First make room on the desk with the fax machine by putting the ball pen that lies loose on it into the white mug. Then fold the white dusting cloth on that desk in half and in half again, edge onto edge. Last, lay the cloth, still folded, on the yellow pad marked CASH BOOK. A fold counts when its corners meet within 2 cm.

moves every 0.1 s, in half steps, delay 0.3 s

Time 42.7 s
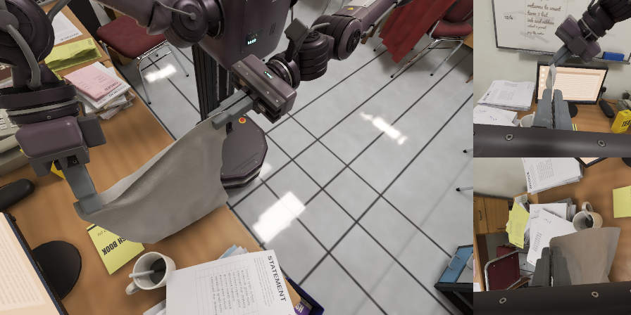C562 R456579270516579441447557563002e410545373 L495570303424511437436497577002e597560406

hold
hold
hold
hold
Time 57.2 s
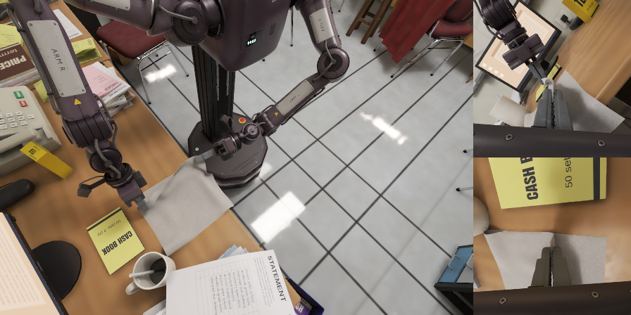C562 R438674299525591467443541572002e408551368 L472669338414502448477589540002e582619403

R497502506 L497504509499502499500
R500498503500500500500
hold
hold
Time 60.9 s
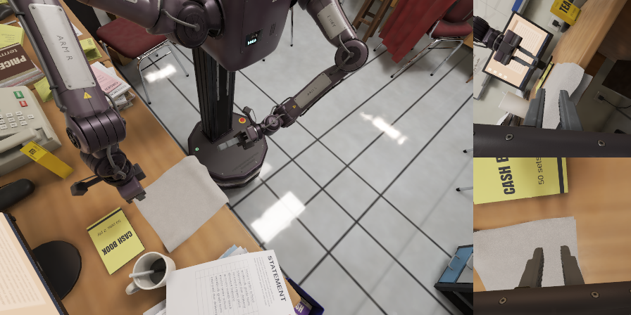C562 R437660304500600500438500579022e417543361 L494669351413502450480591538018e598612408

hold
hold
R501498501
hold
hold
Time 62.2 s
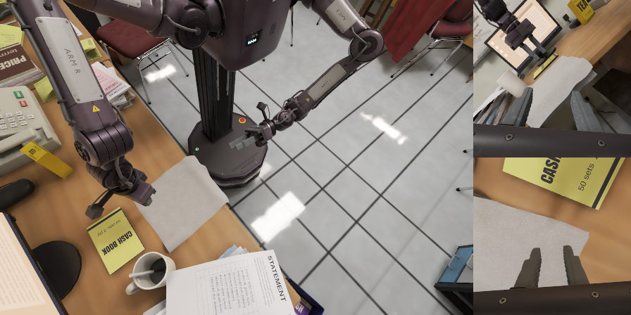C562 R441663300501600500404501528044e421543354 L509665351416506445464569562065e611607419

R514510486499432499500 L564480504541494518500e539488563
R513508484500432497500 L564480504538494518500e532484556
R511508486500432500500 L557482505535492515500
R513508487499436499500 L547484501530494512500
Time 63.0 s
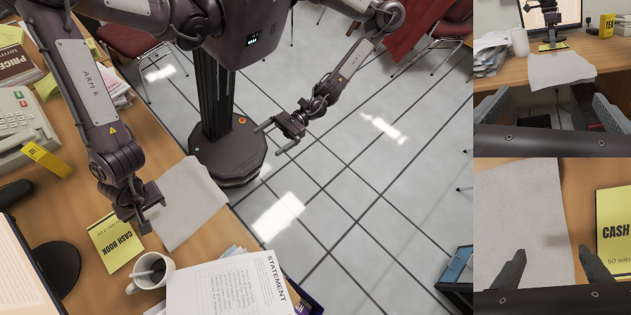C562 R446668293501600501423502436070e429544345 L533657351420517443446517582110e626599440

L500500503
hold
hold
hold
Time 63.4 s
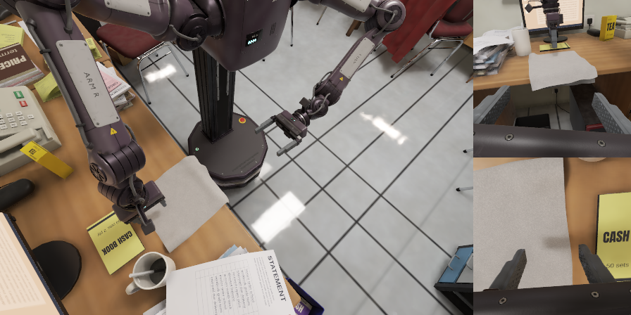C562 R446668293501600501424502435070e429544344 L533657351420517443446517582110e626599440

R497496503
hold
R499498504
hold
hold
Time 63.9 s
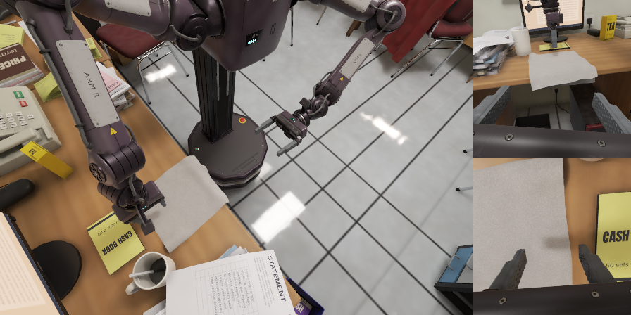C562 R446668293501600501424502435070e429543345 L533657351420517443446517582110e626599440

hold
R500514503
R499532501
R499540501
R499536501
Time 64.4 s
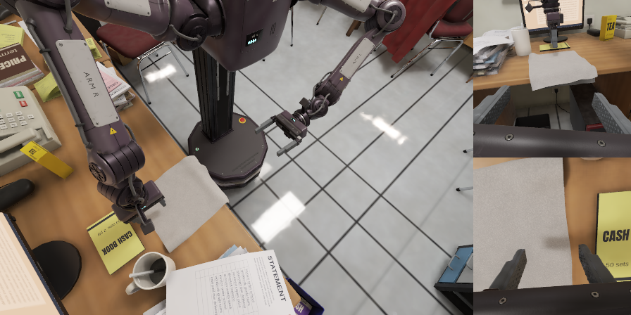C562 R446668293501600501424502435070e429544344 L533657351420517443446517582110e626599440

R500528503
R500520503
R500510503
hold
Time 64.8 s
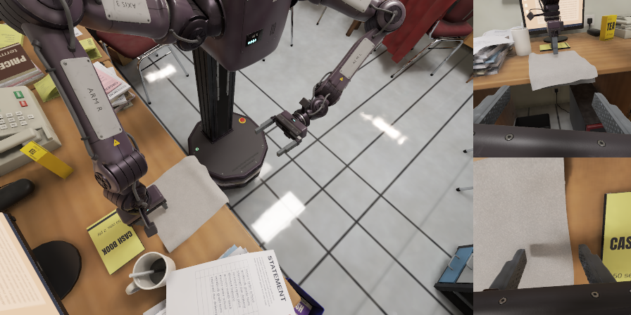C562 R445677293501600501424502436070e428550340 L533657351420517443446517582110e626599440

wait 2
R501500504500500500497
hold
R503500506
R504500507
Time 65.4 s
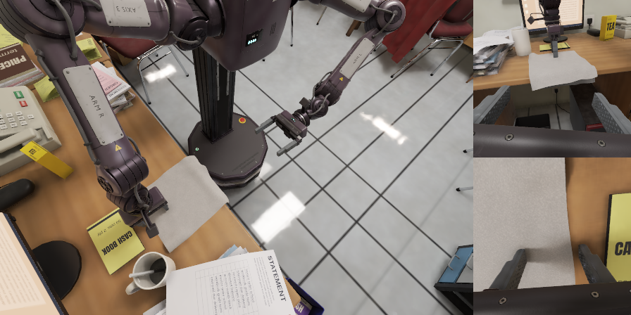C562 R446679293501600501424502436069e428551340 L533657351420517443446517582110e626599440

R504500507
R503500506500500500497
R503500506
R503500506500500500497
R504500507
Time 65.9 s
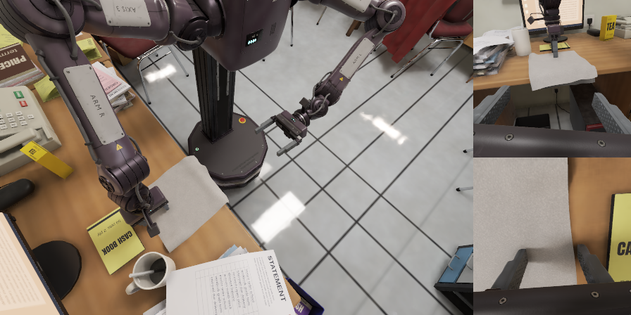C562 R446679293501600501424502436063e428551340 L533657351420517443446517582110e626599440

R504500507500500500497
hold
R503500506500500500497
R503500506
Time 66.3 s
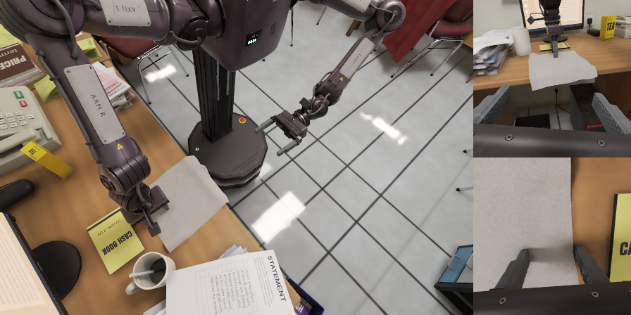C562 R447679294502600501424502436057e428551340 L533657351420517443446517582110e626599440

R503500506500500500497
R503500506
R503500506500500500497
R504500507
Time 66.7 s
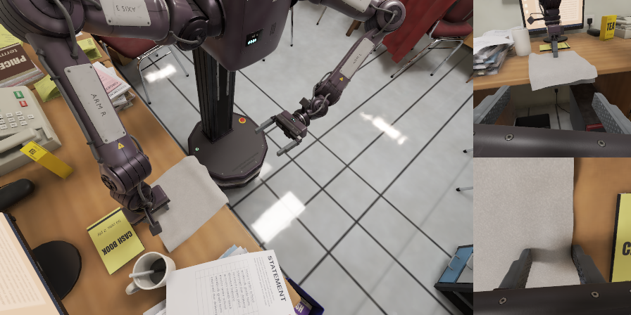C562 R447679294502600502424502435051e428551340 L533657351420517443446517582110e626599440

R503500506500500500497
R503500506
R503500506500500500497
R504500507
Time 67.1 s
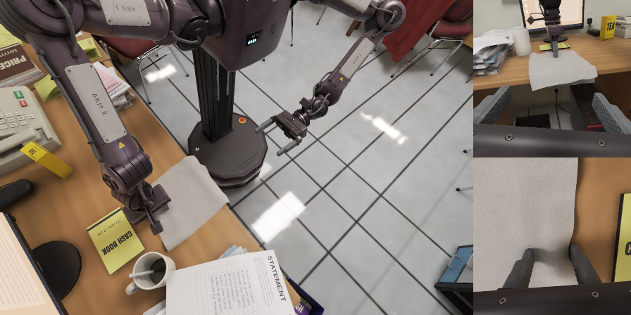C562 R448679295502600502424503435045e428551340 L533657351420517443446517582110e626599440

R503500506500500500497
R503500506
R503500506500500500497
hold
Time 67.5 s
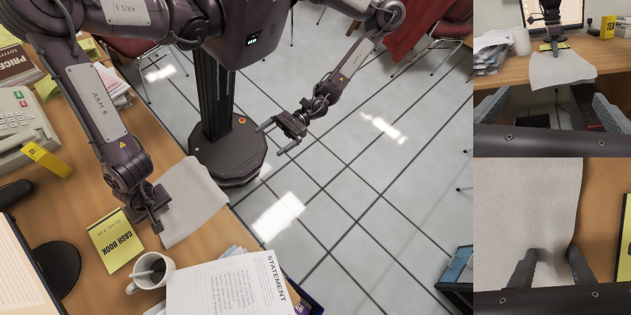C562 R449679295502600502424503435039e428551340 L533657351420517443446517582110e626599440

R503500506500500500497
hold
R503500506500500500497
R503500506
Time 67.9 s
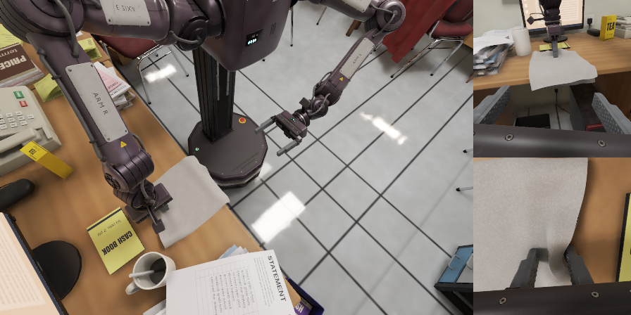C562 R449679296502600502424503435033e428551340 L533657351420517443446517582110e626599440

R503500506500500500497
R503500506
R503500506500500500497
R504500507
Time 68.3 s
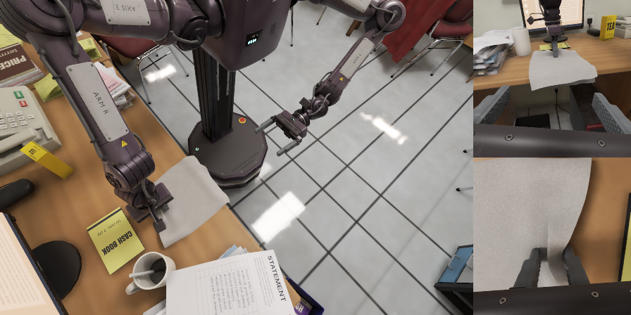C562 R450679296502600502424503435027e428551340 L533657351420517443446517582110e626599440

R503500506500500500497
R503500506
R503500506500500500497
R503500506
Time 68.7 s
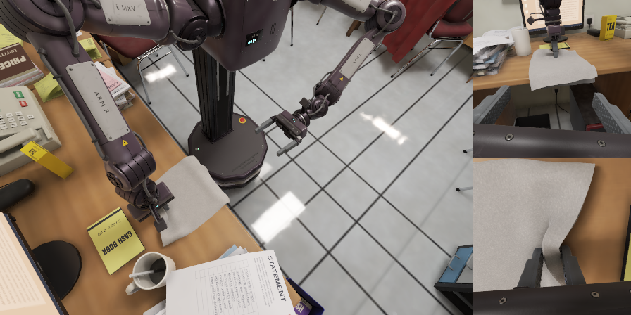C562 R450679297503600502424504435021e428551341 L533657351420517443446517582110e626599440

R503500506500500500497
R504500507
hold
R503500506
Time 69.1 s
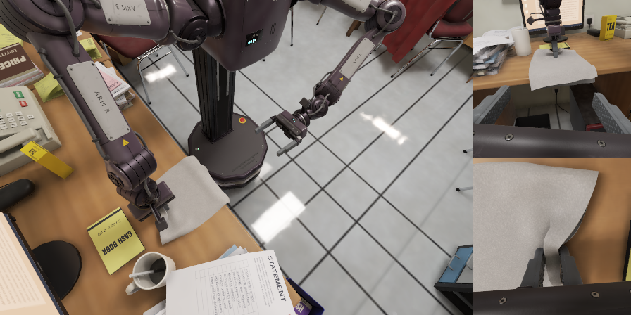C562 R451679297503600503424504436018e428551341 L533657351420517443446517582110e626599440

R504500507
hold
R503500506
hold
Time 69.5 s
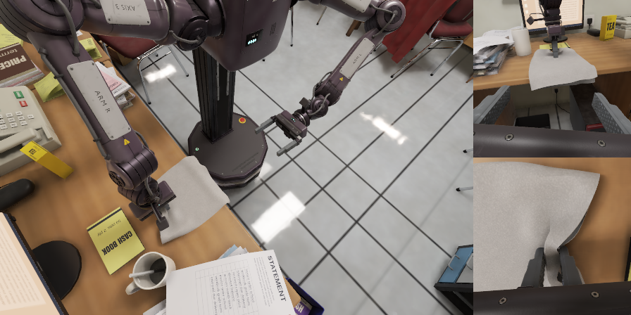C562 R452679298503600502424504435018e428551341 L533657351420517443446517582110e626599440

hold
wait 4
R496488504499500501500
R492474503496500504500
R484468499496500504500
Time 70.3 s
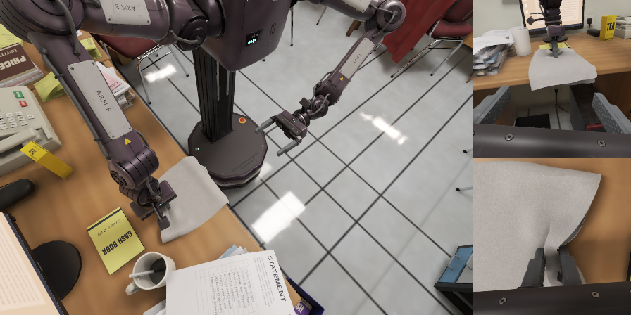C562 R452679298503600502424504435018e428551341 L533657351420517443446517582110e626599440

R477470497497500503500
R472474497
R467480496
R466482495
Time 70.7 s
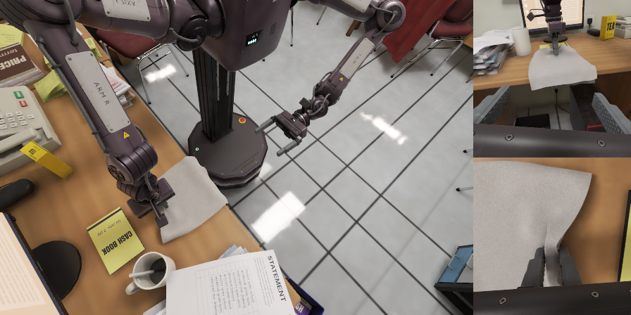C562 R449674298500600500424500435018e428546344 L533657351420517443446517582110e626599440

R470484496
R482488499
hold
hold
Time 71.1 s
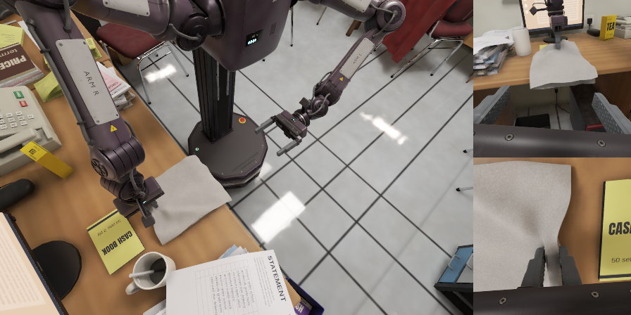C562 R442670296500600500424500435018e428543346 L533657351420517443446517582110e626599440

hold
hold
hold
hold
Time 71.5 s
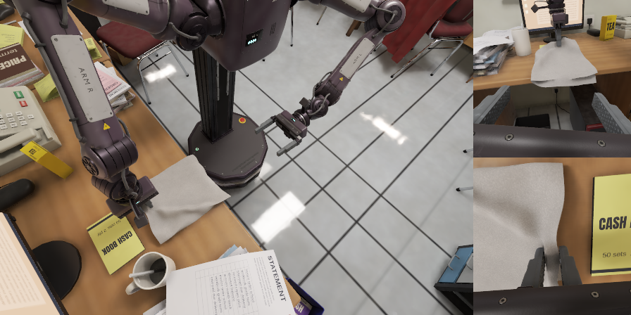C562 R441669296500600500424500435018e428542347 L533657351420517443446517582110e626599440

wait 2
R511506506
R526514508
R533516510
R533516510
R528518511e507516482
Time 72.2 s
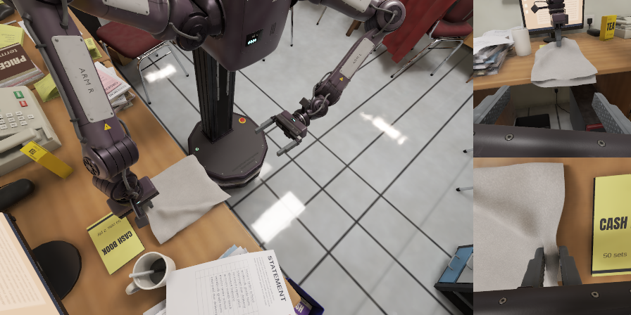C562 R444671297500600500424500435018e428544346 L533657351420517443446517582110e626599440

R526518508
R521518507
R516516507
R509508506
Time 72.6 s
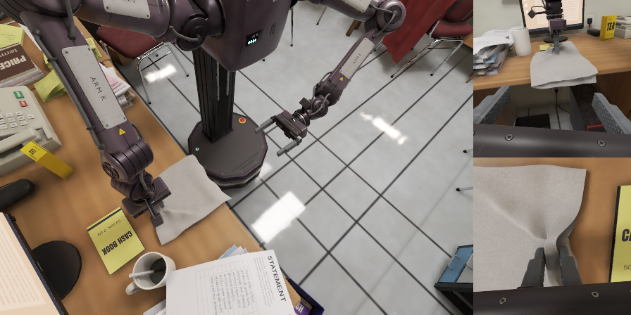C562 R449675298500600500424500435018e429547342 L533657351420517443446517582110e626599440

hold
hold
hold
R499498501500500500540
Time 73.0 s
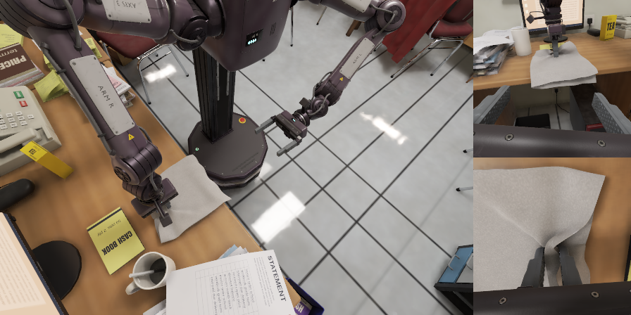C562 R452677299500600500424500435018e429549341 L533657351420517443446517582110e626599440

R497498500500500500540
R491498494500500500540
R484498490500500500540
R482496487499500501540
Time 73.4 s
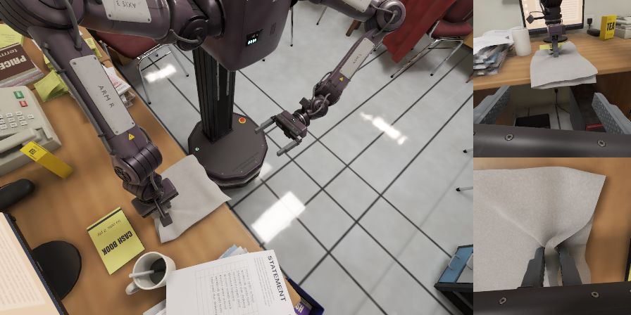C562 R452677299500600500424500435018e429549341 L533657351420517443446517582110e626599440

R483496486499500501532
R487496490
R493494496
R500476503
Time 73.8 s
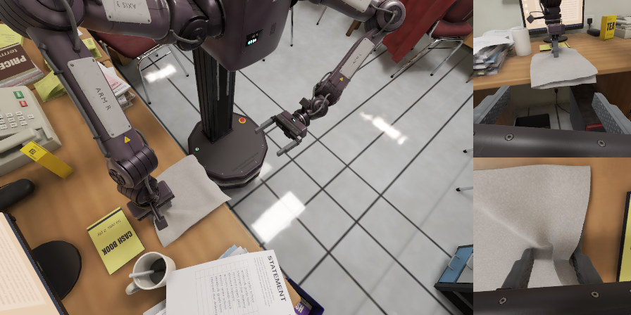C562 R449677296499600500424500435058e429549341 L533657351420517443446517582110e626599440

R506456508
R506444508
R503446506
R500468503
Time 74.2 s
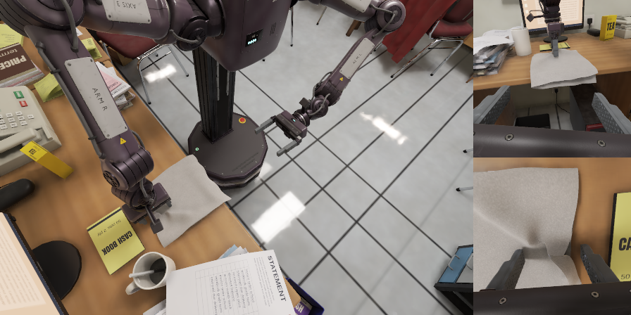C562 R448674295500600500424500435075e429546343 L533657351420517443446517582110e626599440

R500490503
hold
hold
R500500497500526500460
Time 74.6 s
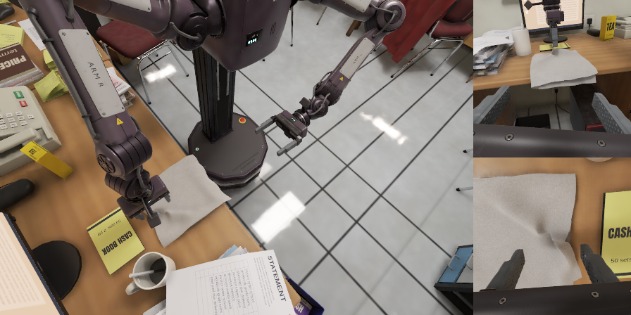C562 R449665296499600500424499436075e430541346 L533657351420517443446517582110e626599440

R503504491500554500460
R503506489499562501460
R503506489500562503460
R504506490500562503460
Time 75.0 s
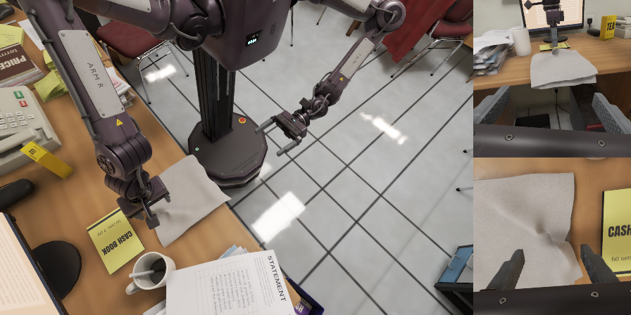C562 R449666295499600500415500447074e428543346 L533657351420517443446517582110e626599440

R504506490500560503468
R503504491500560503500
R503506491500562503500e497526486
R503506489500562503500
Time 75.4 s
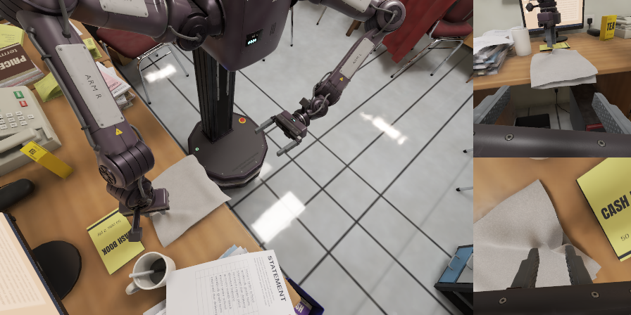C562 R449668292498600501400498492031e425550343 L533657351420517443446517582110e626599440

R504506490500562503500
R503508491499562501500
R503512491499560501500
R503518491500554503500
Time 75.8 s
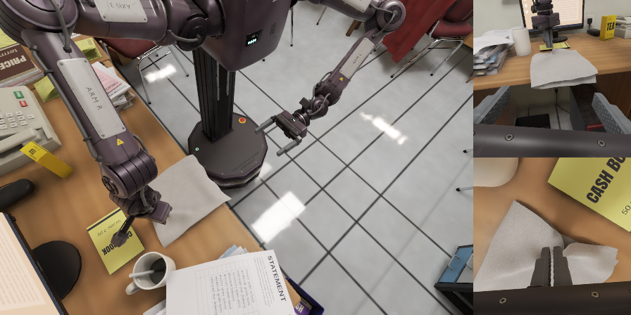C562 R450670288497600503410496544004e424556341 L533657351420517443446517582110e626599440

R503526494500544503500
R500532497499526501500
R499530501
R499516504
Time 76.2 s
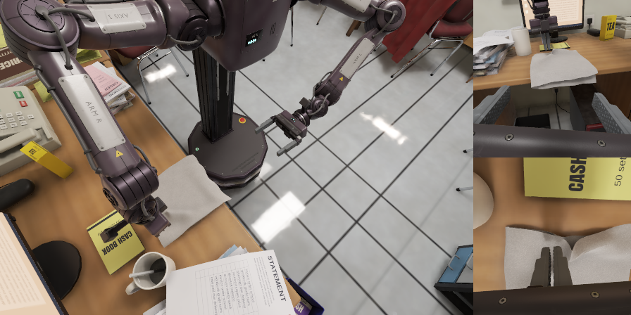C562 R451673286497600504433495574004e422564338 L533657351420517443446517582110e626599440

hold
hold
hold
R497500509500500500540
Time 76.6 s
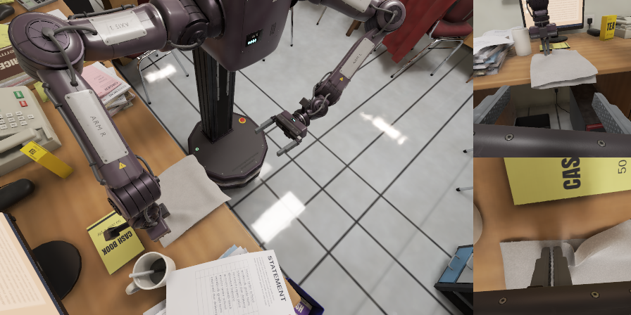C562 R451678286497600504439495579004e422567338 L533657351420517443446517582110e626599440

R492500514500500500540
R483500526500498500540
R475500537500498500540
R472500540500500500540
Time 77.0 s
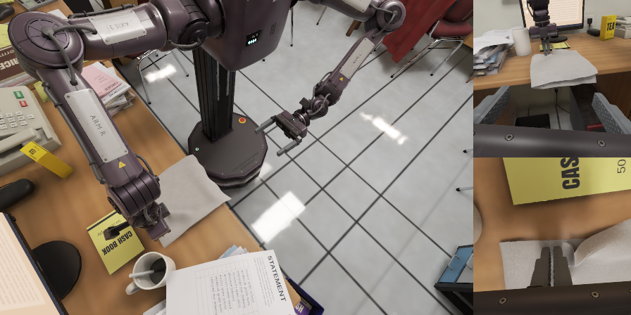C562 R450678286497600503439495579004e421567338 L533657351420517443446517582110e626599440

R471500538500500500540
R475500534500498500540
R480500528501500499540
R487500518501500499537
